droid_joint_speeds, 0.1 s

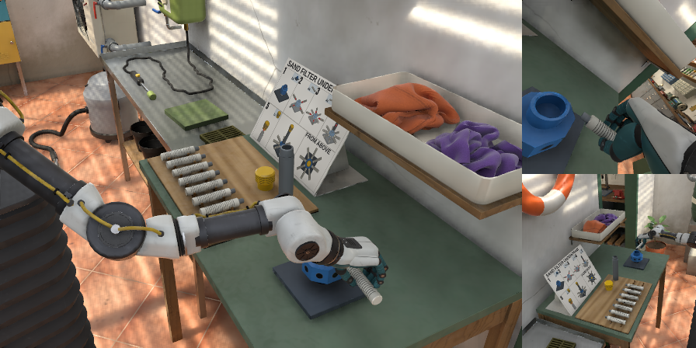R joints 26 49 56 50 -41 -11, 520 -673 102, 23 -9 -97, 92 -30 25, 18, tips 16 30 124, 21 63 126, 5 63 125, -12 63 121, -28 58 109. Torso joints 430. Base. Camera -145 -1118 832, 57 63 -53, 74 -67 -1

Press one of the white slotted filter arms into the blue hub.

[0.01, 0.00, -0.30, 0.58, 0.16, -0.73, 0.97, 0.000, 0.000, 0.000, 0.000, 0.000, 0.000, 0.000, 0.000, 0.000, 0.000, 0.000, 0.000, 0.000, 0.000, 0.000, 0.000, 0.000, 0.000, 0.00]
